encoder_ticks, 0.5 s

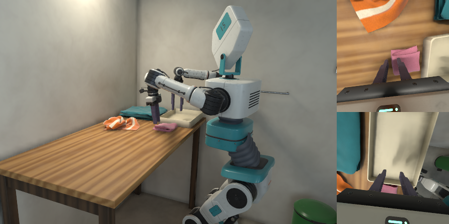R joints 101 41 -92 86 -82 96 122, 517 -230 908, 0 0 -100, -98 -22 0, 49. L joints 105 5 -111 62 -58 79 63, 522 -3 865, -10 -12 -99, 21 -97 9, 32. Torso joints 261. Base. Camera -400 1242 1290, 54 -81 -23, -82 -56 4
3203,2513,996,3025,1119,3135,3442,49,3246,2106,789,2751,1384,2952,2760,32,261,0,0,2048

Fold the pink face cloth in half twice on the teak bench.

3200,2514,994,3027,1117,3132,3442,49,3214,2294,821,2951,1372,2750,2730,29,264,0,0,2048
